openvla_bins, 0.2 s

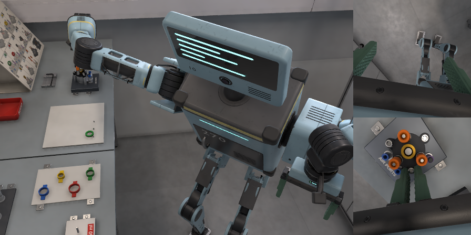R -430 -242 1559, -10 86 51, -96 -22 18, 9. L 318 215 838, -3 75 66, -85 -37 38, 110. Base. Camera 951, 3 -75 -66

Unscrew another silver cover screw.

126 128 128 135 63 90 0 128 128 128 128 128 128 255 128 128 128
